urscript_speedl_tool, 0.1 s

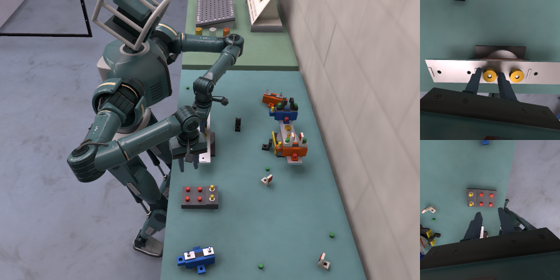R -56 887 769, -1 100 1, -95 -1 -31, 36. L -11 1024 1114, 0 100 0, -20 0 -98, 36. Base. Camera 1110, 1 70 71, 100 -2 0

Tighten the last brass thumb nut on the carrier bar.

speedl(in_tool([0.000, 0.000, 0.000, 0.00, 0.00, 0.00]), a=5) # right
rq_move(172) # right
speedl(in_tool([0.000, 0.003, -0.001, -0.01, 0.01, -2.11]), a=5) # left
rq_move(171) # left
set_base([0.000, 0.000, 0.00])
